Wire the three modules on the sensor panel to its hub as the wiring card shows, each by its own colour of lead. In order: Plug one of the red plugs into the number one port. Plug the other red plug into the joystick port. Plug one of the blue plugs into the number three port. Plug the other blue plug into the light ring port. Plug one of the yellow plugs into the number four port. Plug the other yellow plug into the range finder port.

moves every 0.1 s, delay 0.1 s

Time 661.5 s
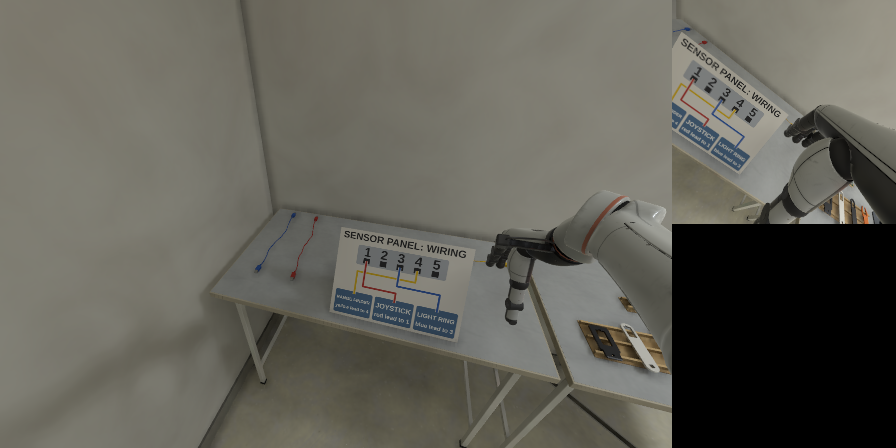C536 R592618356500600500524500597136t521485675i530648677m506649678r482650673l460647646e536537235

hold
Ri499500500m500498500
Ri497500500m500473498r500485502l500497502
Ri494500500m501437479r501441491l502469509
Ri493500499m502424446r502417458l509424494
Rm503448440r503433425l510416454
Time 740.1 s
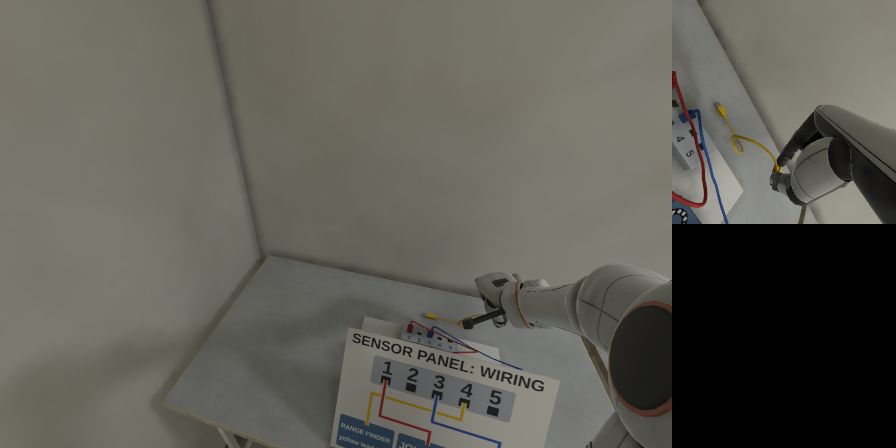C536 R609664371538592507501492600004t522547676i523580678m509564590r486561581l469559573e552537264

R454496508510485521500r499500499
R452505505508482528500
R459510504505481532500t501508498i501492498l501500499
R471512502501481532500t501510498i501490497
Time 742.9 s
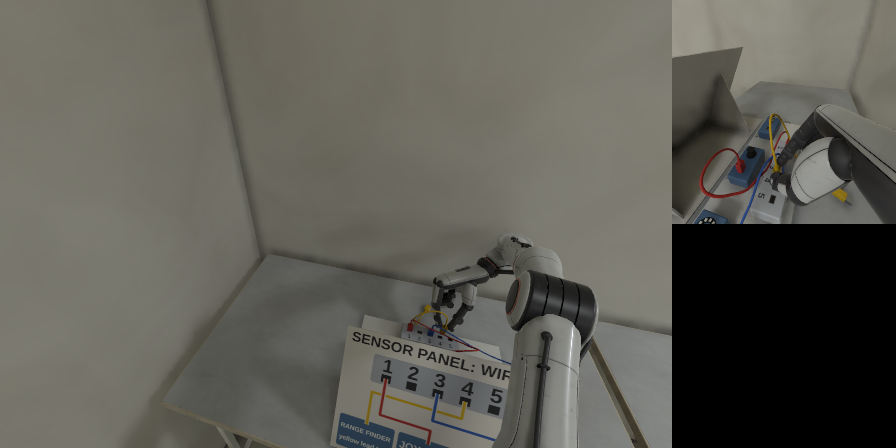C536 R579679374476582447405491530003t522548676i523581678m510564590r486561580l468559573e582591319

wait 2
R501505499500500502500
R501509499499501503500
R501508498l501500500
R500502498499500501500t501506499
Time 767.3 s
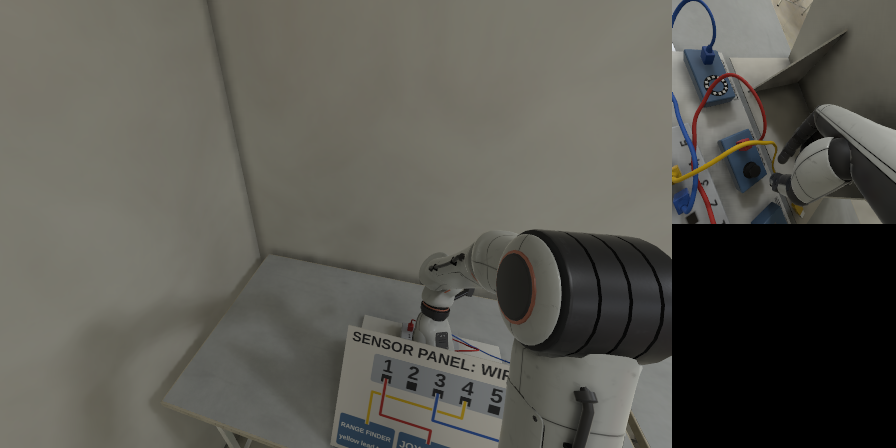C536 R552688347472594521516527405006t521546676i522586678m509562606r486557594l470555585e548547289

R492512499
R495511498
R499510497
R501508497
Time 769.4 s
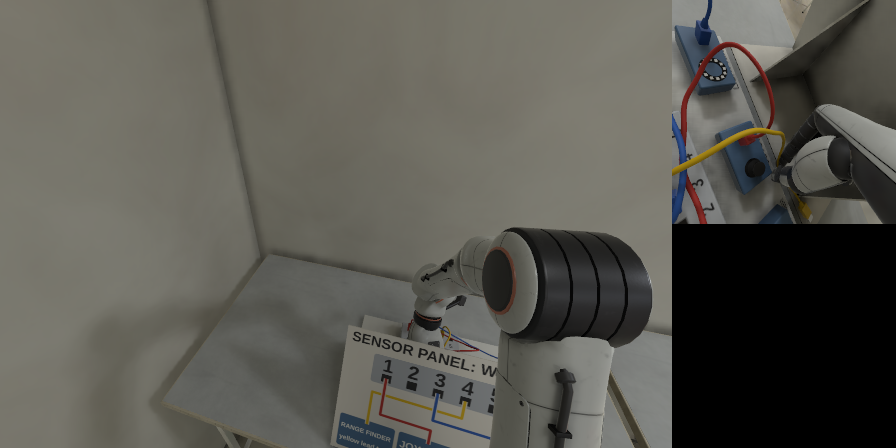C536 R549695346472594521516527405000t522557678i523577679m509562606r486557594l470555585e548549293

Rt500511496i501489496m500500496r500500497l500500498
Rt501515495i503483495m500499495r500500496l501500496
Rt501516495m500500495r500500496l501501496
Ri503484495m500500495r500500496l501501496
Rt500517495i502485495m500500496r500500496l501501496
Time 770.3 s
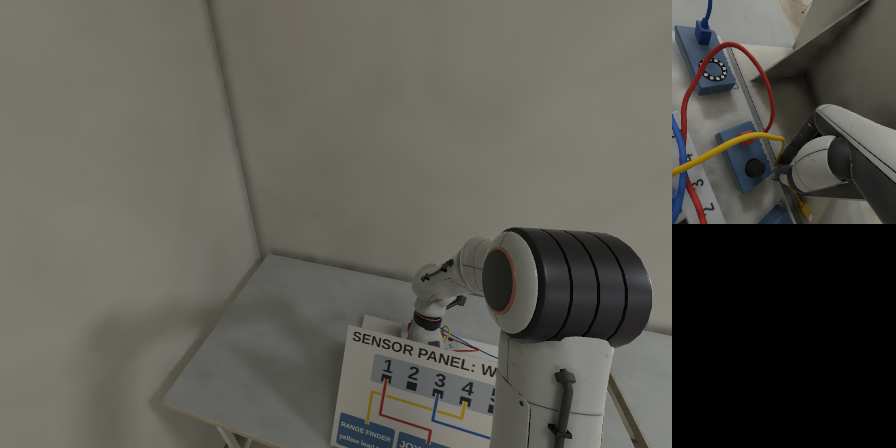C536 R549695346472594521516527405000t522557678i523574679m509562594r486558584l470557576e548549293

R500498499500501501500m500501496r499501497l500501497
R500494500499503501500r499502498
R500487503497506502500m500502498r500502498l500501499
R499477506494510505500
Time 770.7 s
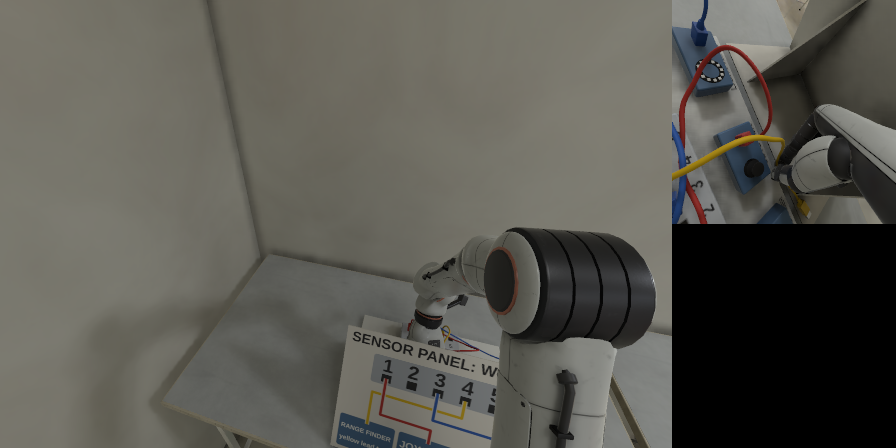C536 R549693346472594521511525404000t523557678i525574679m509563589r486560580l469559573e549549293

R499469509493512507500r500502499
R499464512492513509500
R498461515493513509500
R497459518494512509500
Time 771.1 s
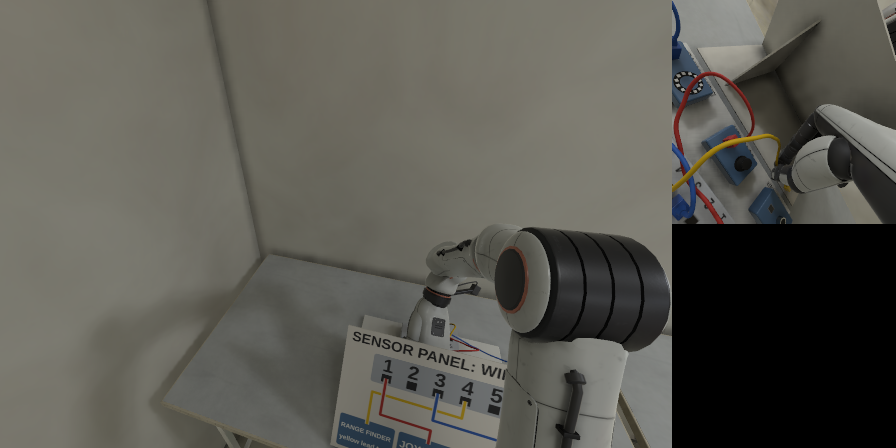C536 R548678351465592517490515402000t523557678i525574679m509564589r486561580l469559572e552549292

R495457521494511509500
R493459525496510508500
R490463529497510507500
R486469533498511505500
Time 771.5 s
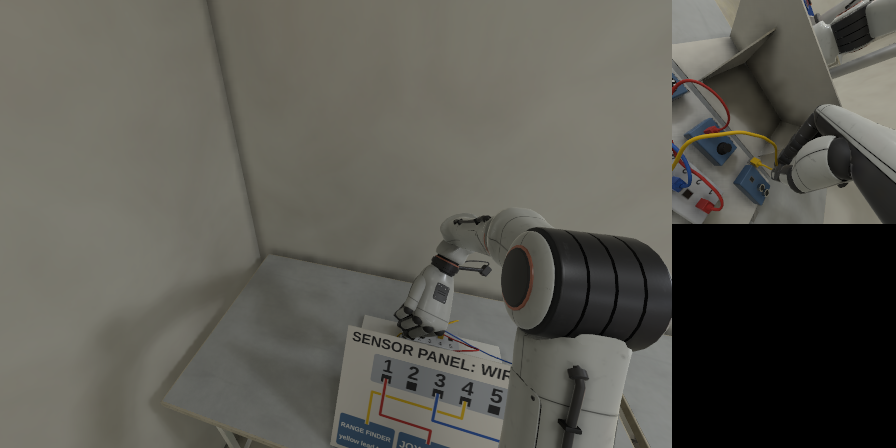C536 R545662360460590517475507403000t523557678i525574679m509564589r486561580l469559572e554550293

R483477538499511503500
R479486541498512502500
R477496543498512501500
R477505543498511500500
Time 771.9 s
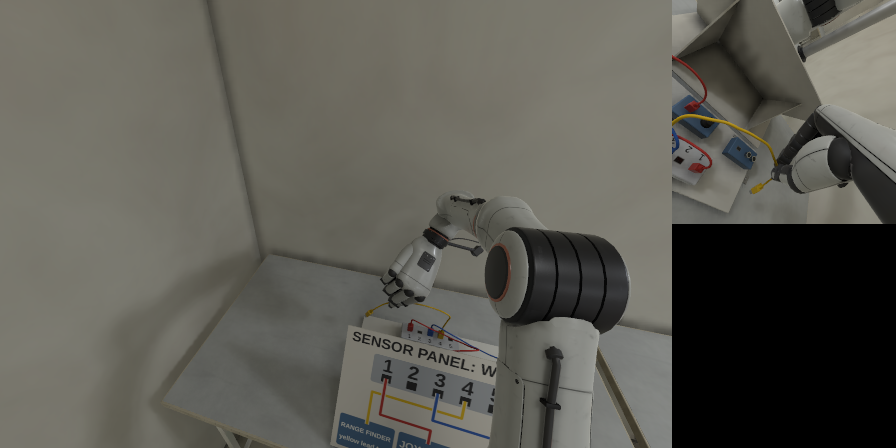C536 R537653377460590520459502409000t523557678i525574679m509564589r486561580l469559572e554555300

R479509537498510500500
R486509524499507501500
R493505512501504501500
R498501504
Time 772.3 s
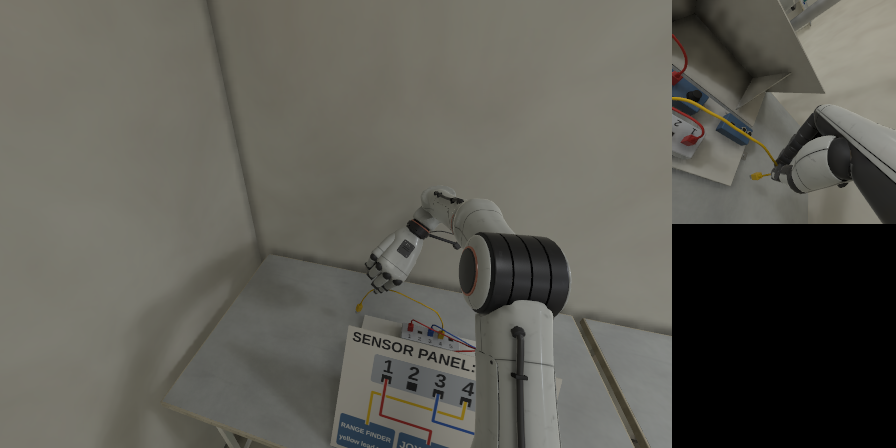C536 R530657390463591521449499414000t523557678i525574679m509564589r486561580l469559572e552564310

hold
R500499499
hold
hold
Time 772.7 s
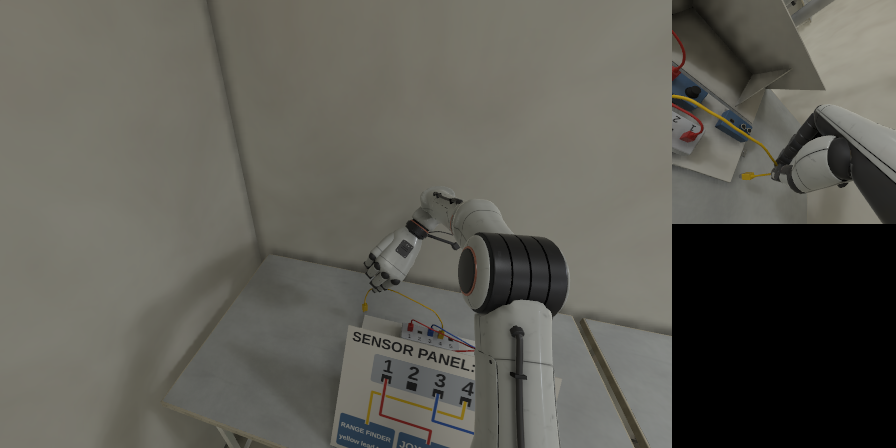C536 R529657391463590522448500415000t523557678i525574679m509564589r486561580l469559572e552564311

hold
hold
hold
hold
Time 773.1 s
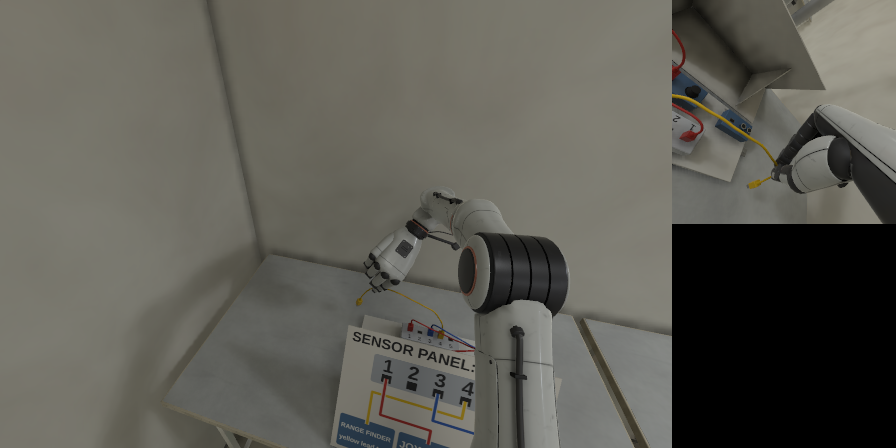C536 R529657391463590523448500415000t523557678i525574679m509564589r486561580l469559572e552564311

hold
hold
hold
hold
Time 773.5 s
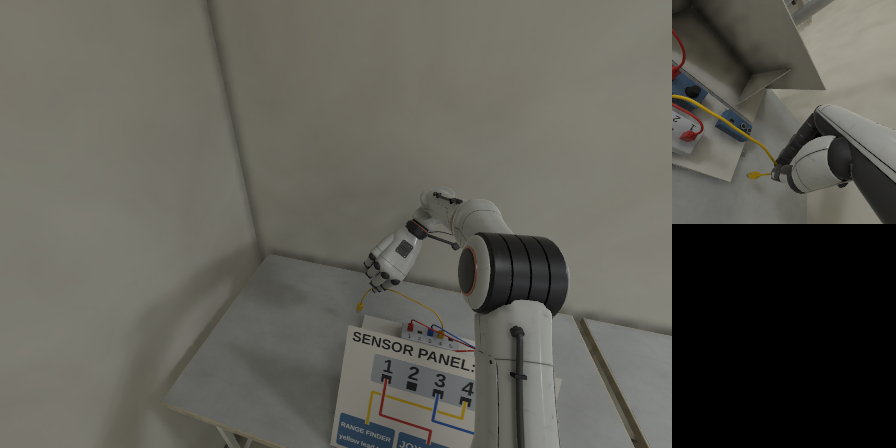C536 R529657391463590523448500415000t523557678i525574679m509564589r486561580l469559572e552564311

hold
hold
hold
hold
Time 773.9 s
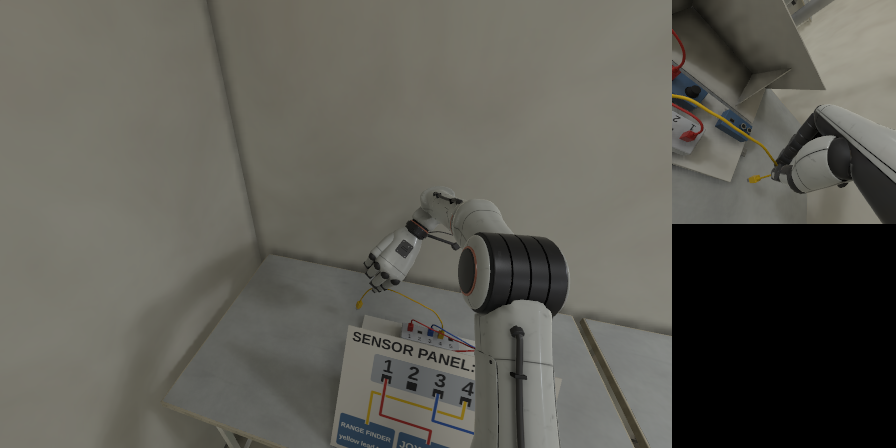C536 R529657391463590523448500415000t523557678i525574679m509564589r486561580l469559572e552564311

hold
hold
hold
hold
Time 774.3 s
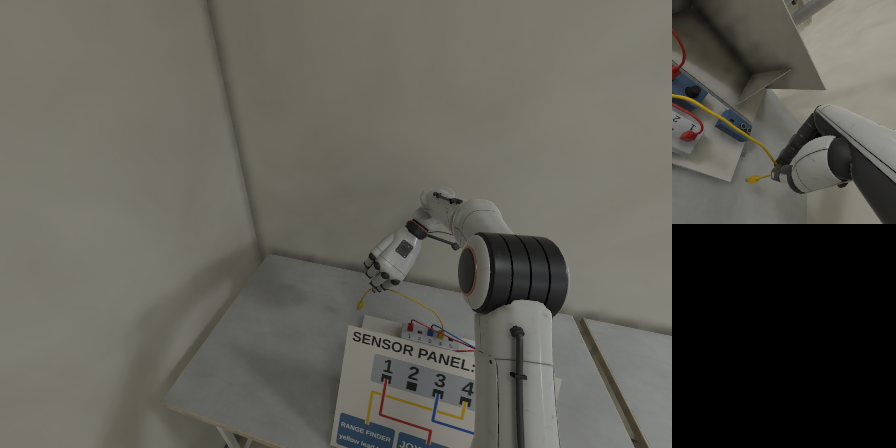C536 R529657391463590523448500415000t523557678i525574679m509564589r486561580l469559572e552564311

hold
R501500504501500500500
R502501510502500500500
R503502517503500499500
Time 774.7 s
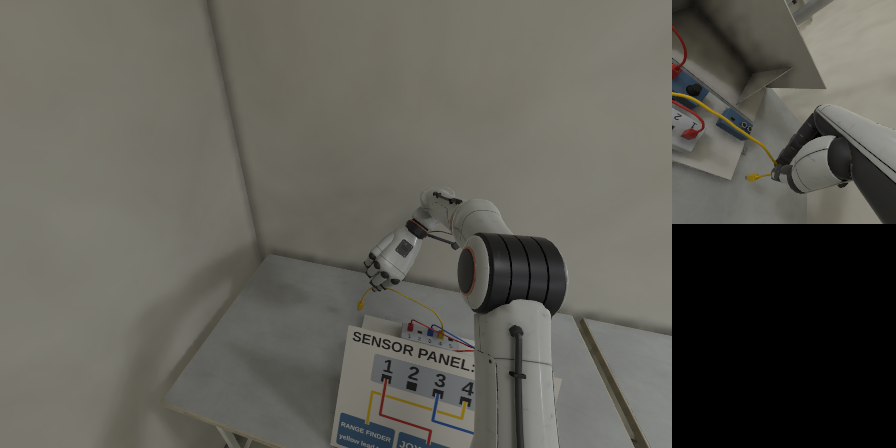C536 R530658394463590524448501415000t523557678i525574679m509564589r486561580l469559572e552566312

R504504523505500498500
R505506526506500498500
R506509526505501498500
R507513523505501498500
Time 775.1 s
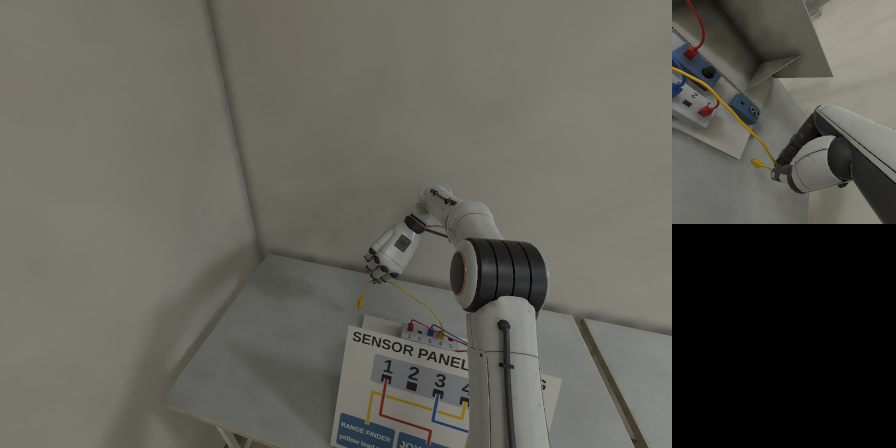C536 R532661405465589529448507415000t523557678i525574679m509564589r486561580l469559572e553573318

R509518518504501498500
R512520505501503497500
R516521494499504497500
R518518486497504498500
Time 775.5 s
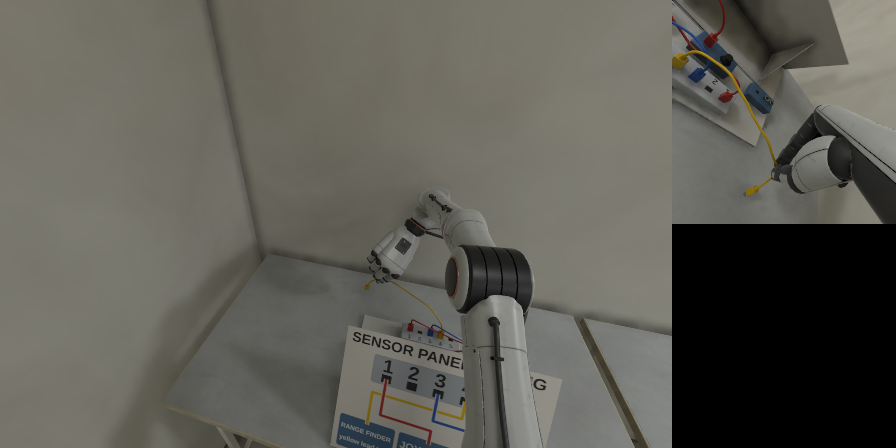C536 R536668409469590531446510416000t523557678i525574679m509564589r486561580l469559572e554578321

R519516483496504499500
R519517483496503499500
R518519483496503499500
R517521485496503499500
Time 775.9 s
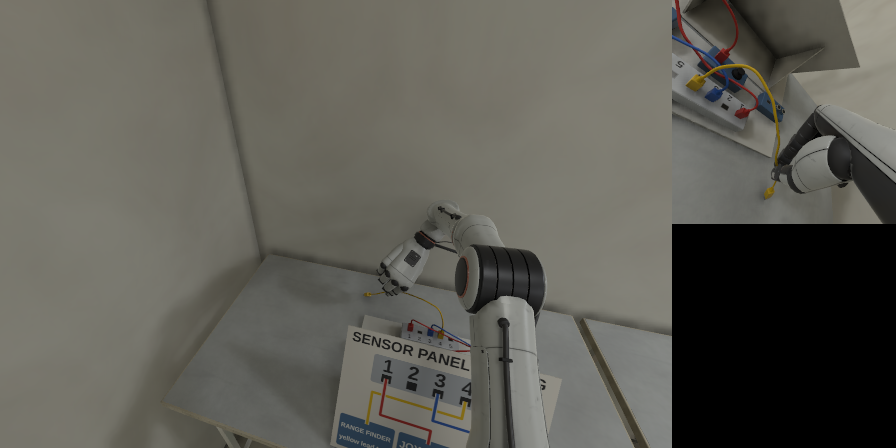C536 R544677402472592527442506419000t523557678i525574679m509564589r486561580l469559572e557577320

R516521486496503499500
R513522488496503499500
R510520491496502499500
R507516494497501499500
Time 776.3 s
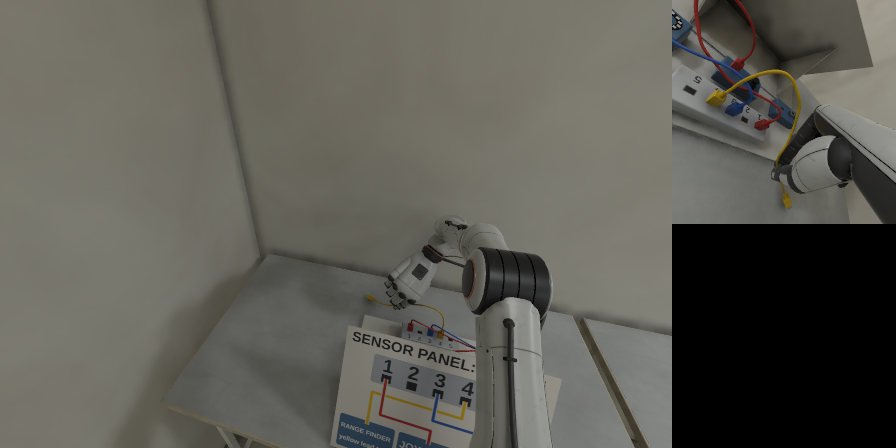C536 R550686397474594523438502421000t523557678i525574679m509564589r486561580l469559572e561579320

R504512495
R502505497
R501501498500500500500
hold
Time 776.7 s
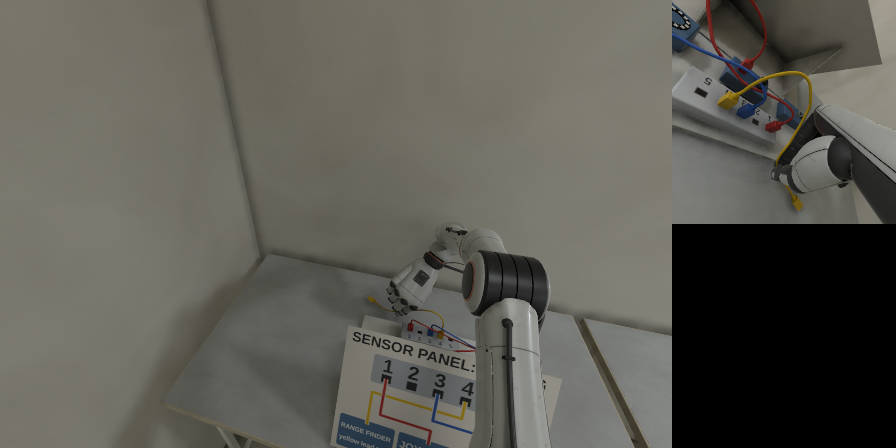C536 R552691395474594521438501422000t523557678i525574679m509564589r486561580l469559572e562582322

hold
hold
hold
hold
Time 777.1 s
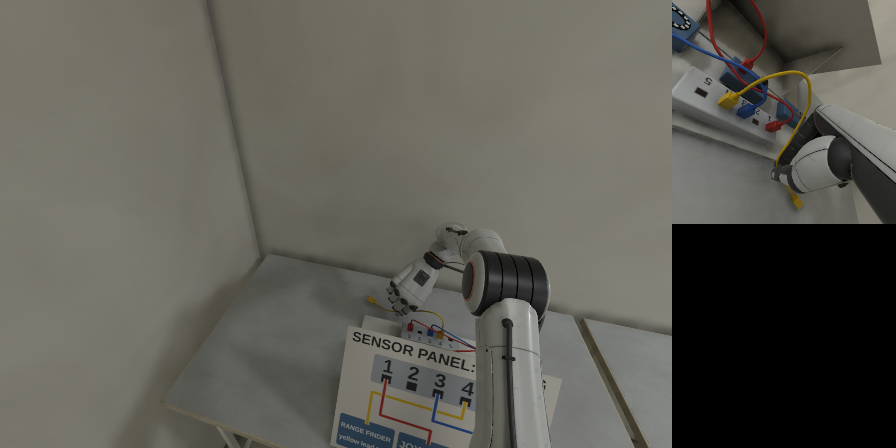C536 R552691395474594521438500422000t523557678i525574679m509564589r486561580l469559572e562582322

hold
hold
hold
hold
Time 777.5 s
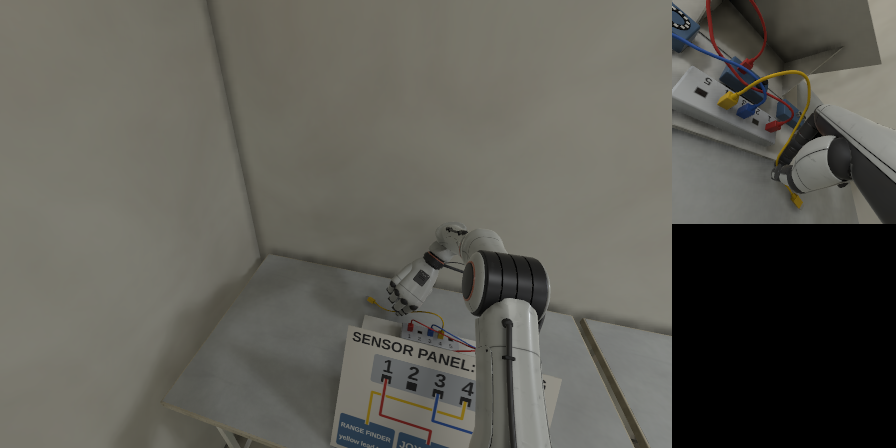C536 R552691395474594521438501422000t523557678i525574679m509564589r486561580l469559572e562582322

hold
hold
hold
hold
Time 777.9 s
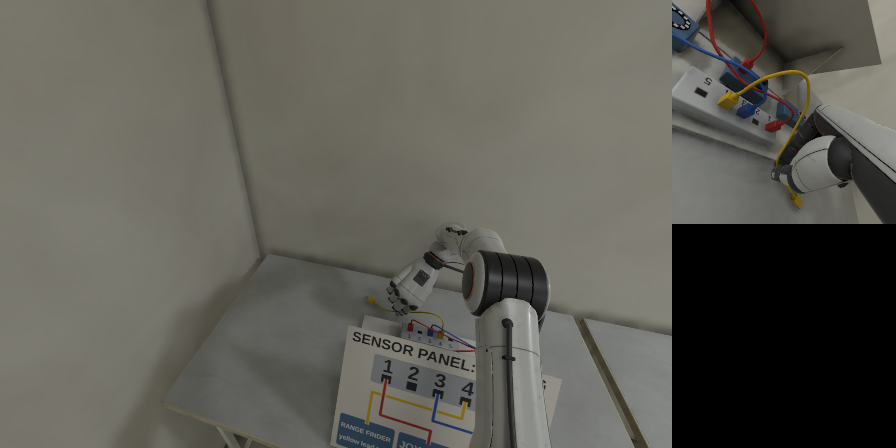C536 R552691395474594521438501422000t523557678i525574679m509564589r486561580l469559572e562582322

hold
hold
hold
hold
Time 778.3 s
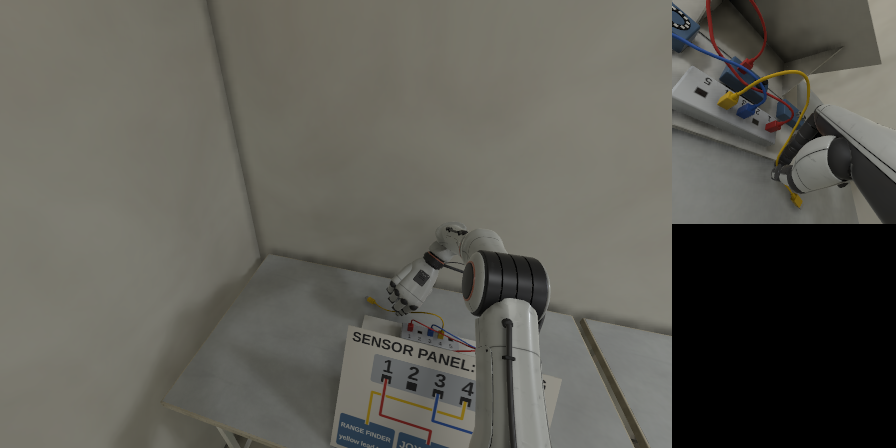C536 R552691395474594521438501422000t523557678i525574679m509564589r486561580l469559572e562582322

hold
R500500499t500515495i501487495m500500501r499500500
Rt499502498i499500499m500499506r500499502l501498503
R500500499t499486500i498517500m500500510r500497508l501497508
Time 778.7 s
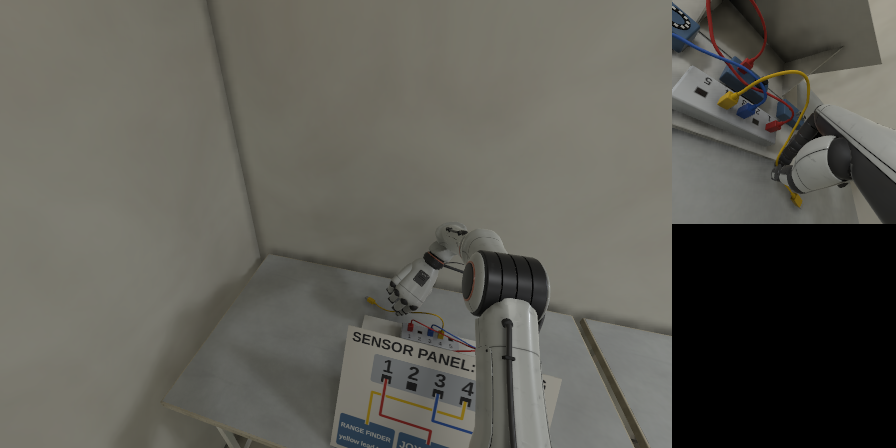C536 R552691395474594521438500422000t522557678i524573678m509564590r486561580l469559573e562582322

R500500499t499478499i497525501m500499513r500497512
R500499499t500479499i498525499m500499510
R500497499t500489499i499513499r500499506l500500502
R499495500i500504499l500500502
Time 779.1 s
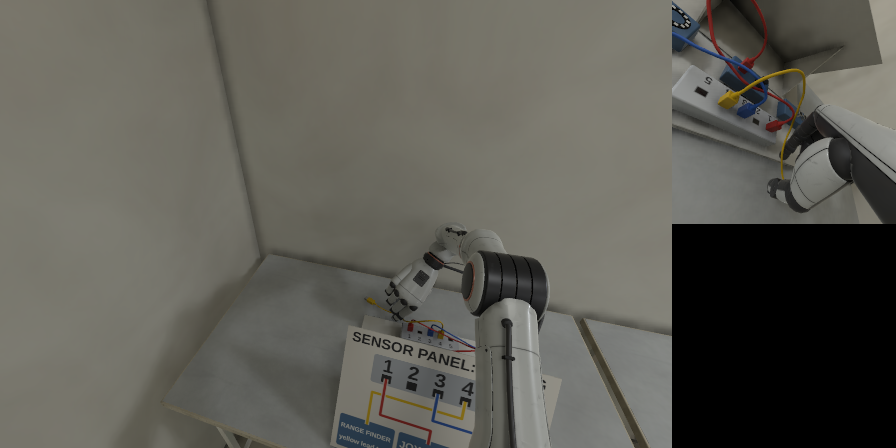C536 R551691395474594521438500422025t522534677i522598679m509562604r486558592l470556580e562582322

R498493501l500500502
R497489502i500499500l501500502
R496486502l501500502
R496486502
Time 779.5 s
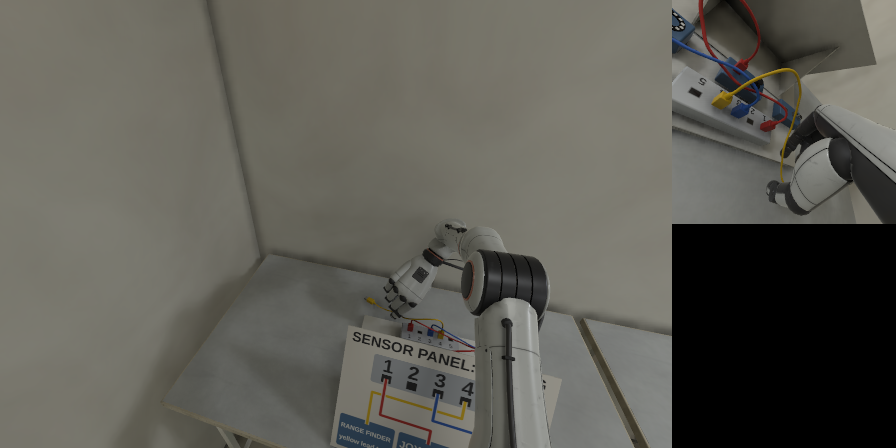C536 R550688396474594521438501422026t522533676i522599678m509562605r486557594l470556583e561581321

R497488502l500499501
R498493501
R500497500
hold
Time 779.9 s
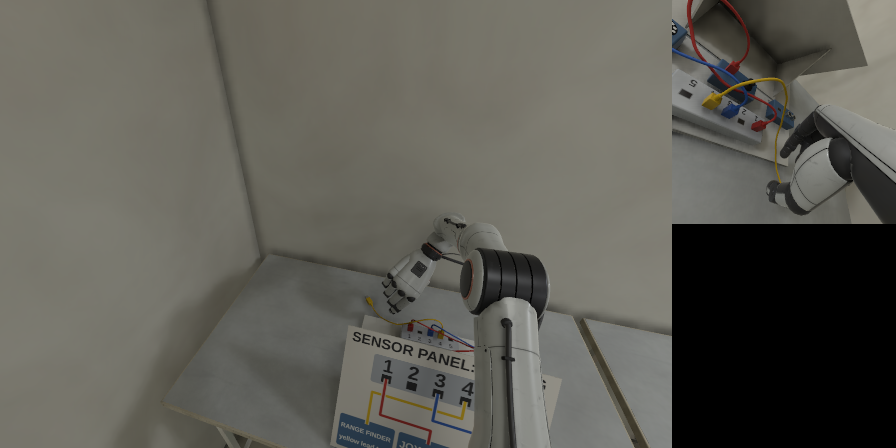C536 R549684397474594521438501422026t522533676i522599678m509562605r486557594l469555584e560580321

hold
hold
hold
hold
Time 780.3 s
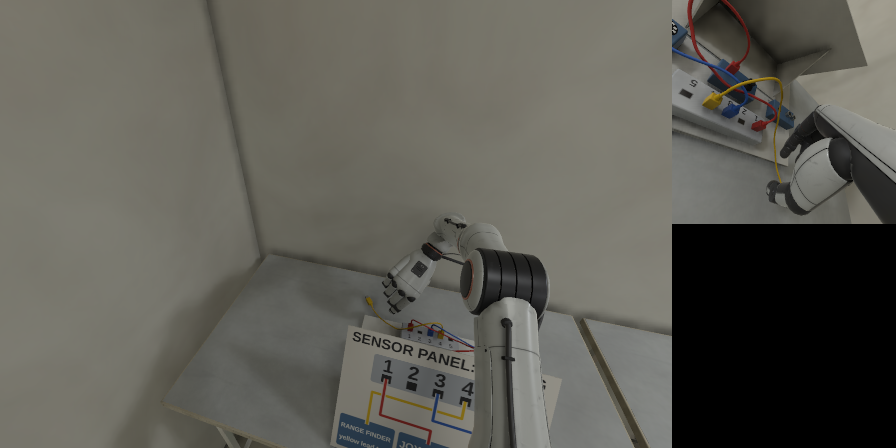C536 R549684397474594521438500422026t522533676i522599678m509562605r486557594l469555584e561580321

R500498499500501500500
R500495499501503501500
R499491498502507502500
R497491499504511503500
R494494502505514504500
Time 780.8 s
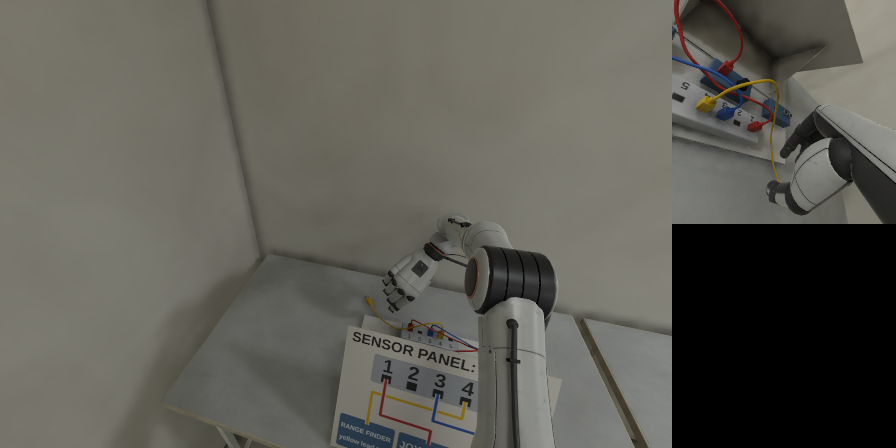C536 R549682398474593525432501427026t522533676i522599678m509562605r486557594l469555584e561577319

R489501504505515505500
R484506507505515506500
R478507509507514506500
R473504511508514506500
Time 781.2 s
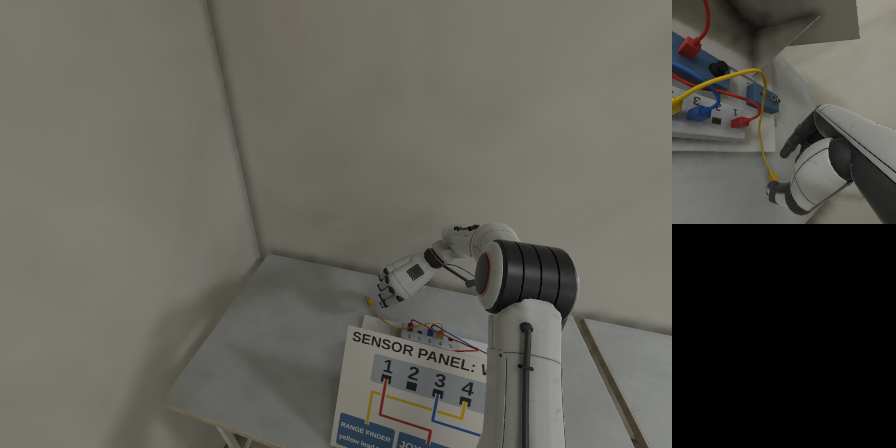C536 R543683401475589537418500443026t522533676i522599678m509562605r486557594l469555584e561571314

R471503510509514505500
R473503508509513504500
R482505504507511503500
R492506501505509502500
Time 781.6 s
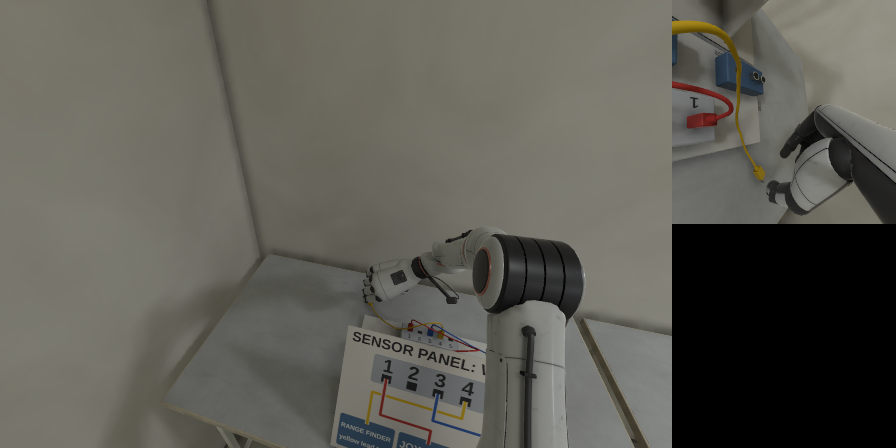C536 R531685407479582553407500463026t522533676i522599678m509562605r486557594l469555584e557565310

R497504500
R499500499501501501500
hold
hold
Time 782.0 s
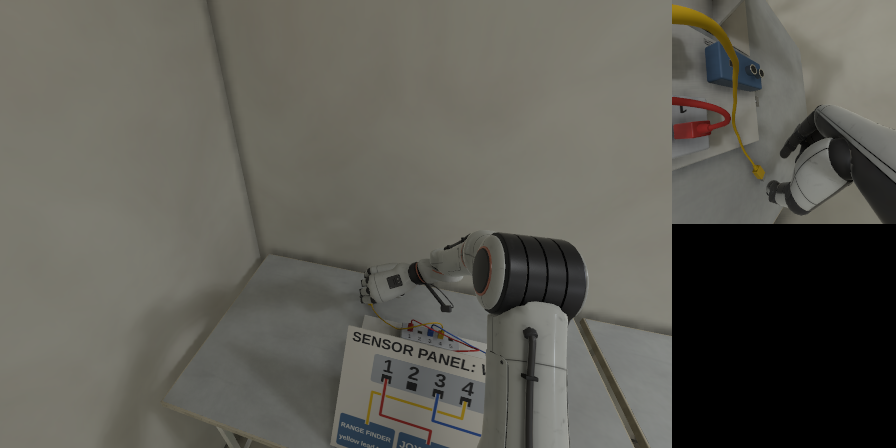C536 R531686407481581556406500467026t522533676i522599678m509562605r486557594l469555584e557564310

R498507501t500502500i500497500
R497515504500499500500t500504500i500495500
R497518504
R498516504t499503500i499495500
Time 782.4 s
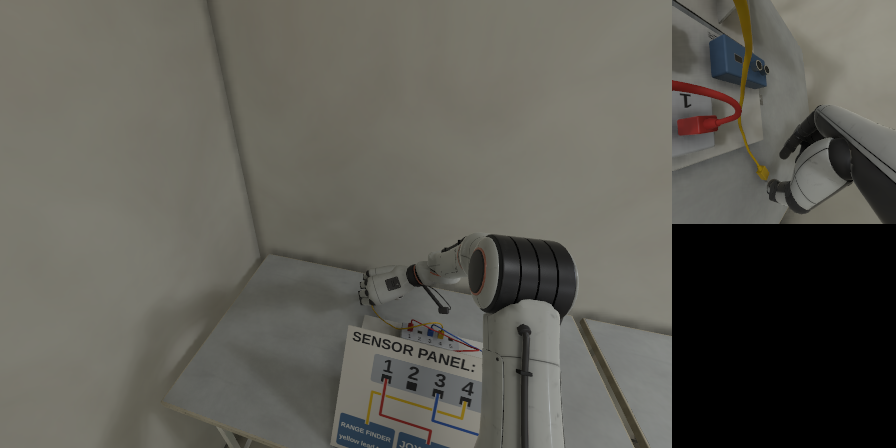C536 R530692409480581555406500466021t522537676i522595678m509562605r486557594l469555584e557568313

R499515502t500503500i500495500
R500513501t500503500i500495500
R500509500t500503500i500494500
R500507499t500503500i500494500
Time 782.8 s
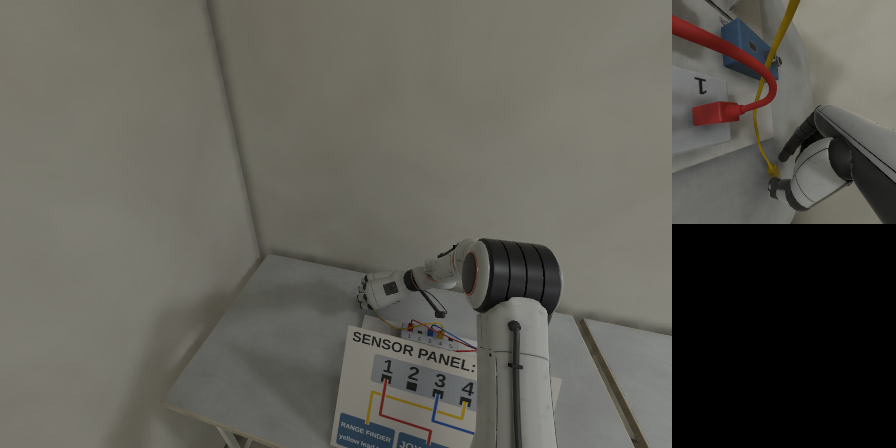C536 R529697410480581556406500466015t521540676i522590678m509562605r486557594l469555584e557571315

R501504499t500503500i501494500
R501503499t500504500i501494500
R499502498t500504500i501494499
R497502498t500504500i501493499
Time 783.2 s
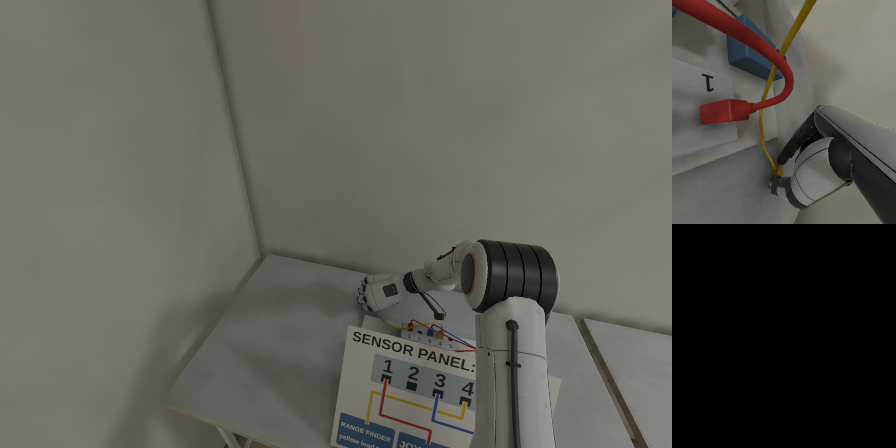C536 R529699410480580556406500466008t522544676i522584679m509562605r486557594l469555584e557572317

R498502498t500504500i501493499
Rt500504500i501494500
Rt500503499i501496498
Rt501508497i502491496m500500497r500501496l501501497
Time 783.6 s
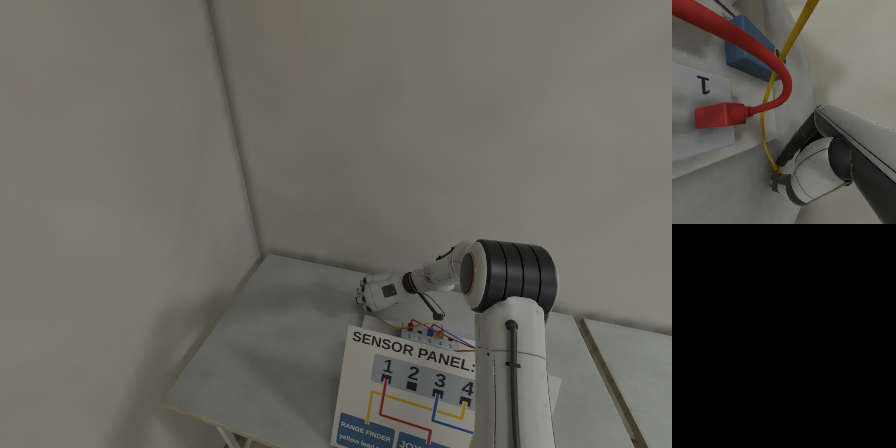C536 R528699410480580556406500466004t521546677i523581679m509562605r486557594l469555584e557572316

R501501499t501514496i502485494m500499495r500500496l501501496
R501495497501500499500i503485495m500500495r500500496
R501487495500501499500m500500495r500500496l501501496
R502480492495502501500t501511497i502488496m500500496r500500496
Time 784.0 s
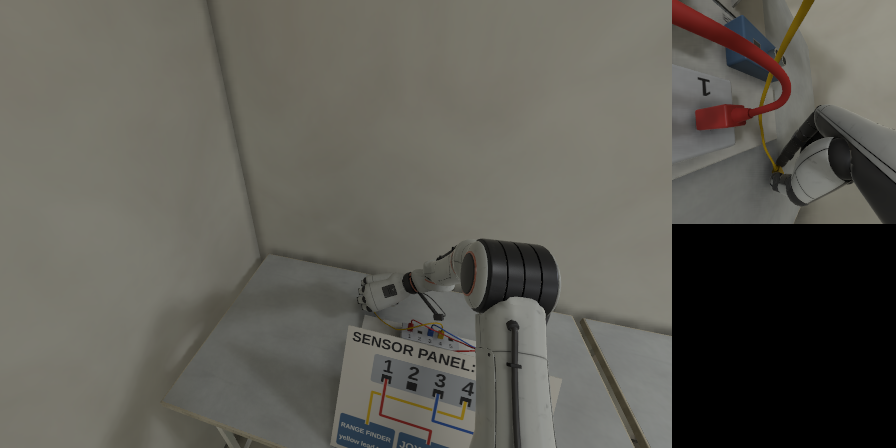C536 R528698409480580556406500466002t521547676i523579678m509562600r486557589l470556580e557571316

R503479489487503503500t502510497i501490497m500500496r500501496l501501497
R505480486480505504500t502511497i501489496m500500496r500501496l500501497
R506481481475506503500t502513496i502487495m500500496r500501496l500501497
R507482476472506501500t502514496i502486495m500500496r499501496l500501497
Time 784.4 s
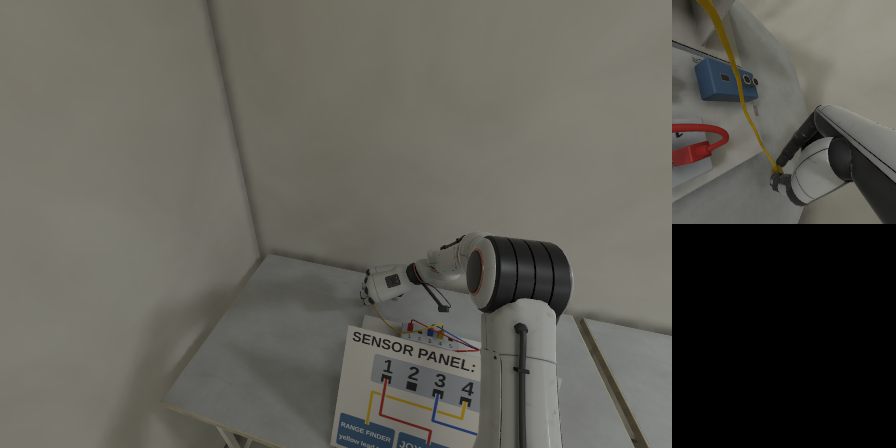C536 R530689403480590539404490474002t521547676i523579678m509562595r486558584l470558576e557568313

R506485474472506500500m500500496r499501497l500501497
R505487472471507500500m500501497r499502498
R505488470471508499500
R505488470472508498500m500501499r500502499
